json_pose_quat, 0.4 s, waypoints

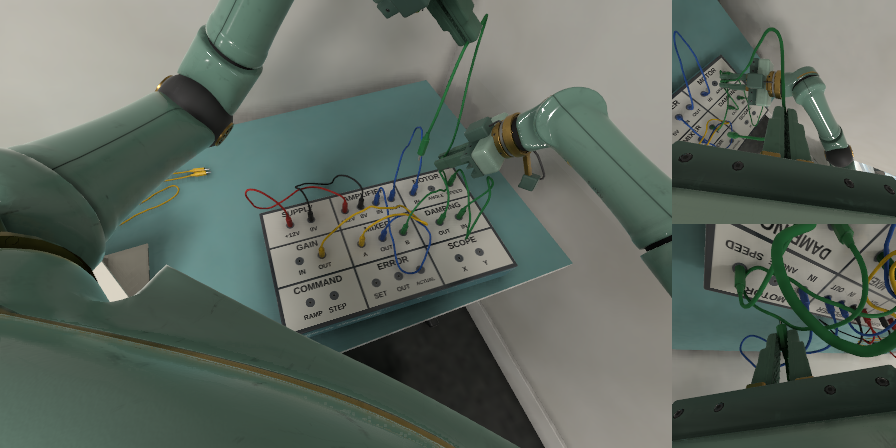R 594 9 152, 8 61 -79, -99 13 0, 11. L 538 52 415, 32 -66 -68, -23 -75 62, 3. Base. Head 26 60. Camera 134 29 606, 45 21 -87, 43 -90 0
{"right": {"position": [0.594, 0.009, 0.152], "rotation": [0.243, -0.622, 0.713, 0.215], "gripper": 0.011}, "left": {"position": [0.538, 0.052, 0.415], "rotation": [0.351, 0.915, -0.052, 0.192], "gripper": 0.003}, "base": [0.000, 0.000, 0.000], "head": [0.448, 1.052]}

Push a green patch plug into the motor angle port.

{"right": {"position": [0.594, 0.008, 0.115], "rotation": [0.244, -0.622, 0.713, 0.213], "gripper": 0.000}, "left": {"position": [0.535, 0.055, 0.373], "rotation": [0.363, 0.915, -0.063, 0.165], "gripper": 0.000}, "head": [0.447, 1.053]}
